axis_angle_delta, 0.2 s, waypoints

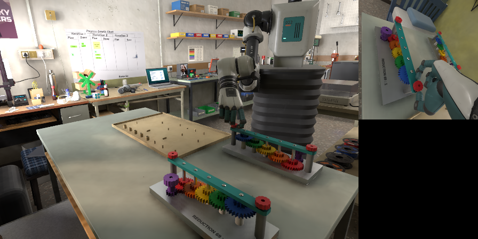R 569 -184 906, 1 -1 -100, 94 35 0, 13, tips 9 28 107, 27 67 108, 6 44 71, -10 41 63, -21 40 57. Base. Camera 1293 -85 1160, -88 -37 -30, -38 92 -3

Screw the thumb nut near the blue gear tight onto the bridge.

position: 0.0 0.0 0.0; gripper: 0.6; thumb: -0.4 0.5 0.0; index: 0.3 -0.7 -0.1; middle: 0.0 0.0 0.0; ring: 0.0 0.0 0.0; little: 0.0 0.0 0.0
base: 0.0 0.0 0.0
